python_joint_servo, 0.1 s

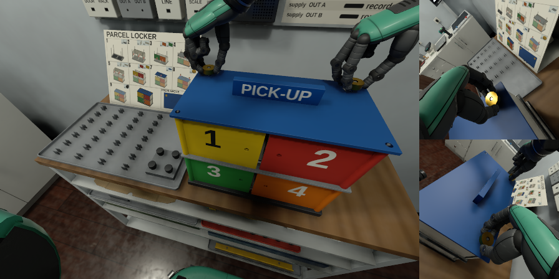R joints 121 49 -99 83 135 -80 -58, 513 -161 291, 0 -1 -100, -5 100 -1, 19, tips 14 27 124, 26 59 126, 5 63 125, -10 41 58, -21 40 52. L joints 141 16 -123 85 107 -106 134, 517 135 292, 0 0 -100, -12 -99 0, 20, tips 15 -28 124, 24 -64 125, 6 -62 125, -10 -41 57, -22 -41 52. Torso joints 228. Base. Head 15 40. Camera 143 23 476, 64 20 -74, 26 -96 -4
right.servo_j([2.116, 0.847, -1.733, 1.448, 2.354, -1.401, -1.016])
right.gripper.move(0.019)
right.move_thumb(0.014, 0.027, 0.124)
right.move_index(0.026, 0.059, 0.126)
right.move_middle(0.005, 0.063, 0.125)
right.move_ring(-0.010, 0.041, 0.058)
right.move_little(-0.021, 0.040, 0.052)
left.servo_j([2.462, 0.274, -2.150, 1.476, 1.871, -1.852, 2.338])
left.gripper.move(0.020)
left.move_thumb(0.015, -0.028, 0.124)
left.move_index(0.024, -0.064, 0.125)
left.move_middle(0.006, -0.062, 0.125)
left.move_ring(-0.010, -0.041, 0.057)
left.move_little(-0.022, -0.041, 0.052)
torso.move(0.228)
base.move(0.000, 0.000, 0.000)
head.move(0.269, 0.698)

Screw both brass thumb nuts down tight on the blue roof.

right.servo_j([2.226, 0.974, -1.827, 1.685, 2.159, -1.136, -0.497])
right.gripper.move(0.004)
right.move_thumb(0.019, 0.060, 0.111)
right.move_index(0.021, 0.041, 0.118)
right.move_middle(0.005, 0.047, 0.118)
right.move_ring(-0.010, 0.041, 0.057)
right.move_little(-0.021, 0.041, 0.051)
left.servo_j([2.511, 0.414, -2.121, 1.697, 1.695, -1.662, 2.036])
left.gripper.move(0.006)
left.move_thumb(0.018, -0.054, 0.115)
left.move_index(0.022, -0.052, 0.121)
left.move_middle(0.006, -0.050, 0.120)
left.move_ring(-0.010, -0.042, 0.057)
left.move_little(-0.022, -0.041, 0.051)
torso.move(0.229)
